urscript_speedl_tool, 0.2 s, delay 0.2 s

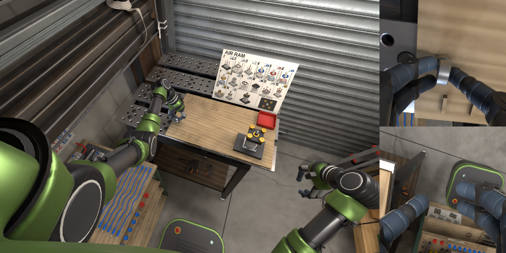R 428 672 182, 0 100 0, 6 0 -100, 29, tips 0 -24 145, 12 22 146, -12 22 147. L -72 812 601, -1 100 0, 95 1 -31, 10, tips 0 13 146, 12 -14 146, -12 -14 147. Base. Camera 859, 0 83 56, 100 0 0

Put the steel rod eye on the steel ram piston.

speedl(in_tool([0.000, 0.000, 0.000, 0.00, 0.00, 0.00]), a=5) # right
rq_move(197) # right
set_thumb([0.000, 0.000, 0.000]) # right
set_index([0.000, 0.000, 0.000]) # right
set_middle([0.000, 0.000, 0.000]) # right
speedl(in_tool([-0.001, -0.004, -0.018, 0.00, 0.00, 0.00]), a=5) # left
rq_move(237) # left
set_thumb([0.000, -0.005, 0.000]) # left
set_index([0.000, 0.005, 0.003]) # left
set_middle([0.000, 0.000, 0.000]) # left
set_base([0.000, 0.000, 0.00])
